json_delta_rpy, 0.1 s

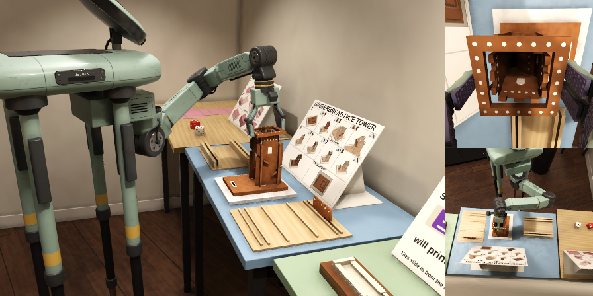R 553 -262 1071, 4 -9 -100, -92 38 -7, 99. Base. Camera -288 -1116 1418, 57 75 -32, 80 -61 1

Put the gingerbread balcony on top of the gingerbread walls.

{"arm": {"position": {"x": -0.5, "y": -0.8, "z": -1.4}, "rotation": {"roll": 1.0, "pitch": 0.5, "yaw": 0.0}, "grip": 0.75}}
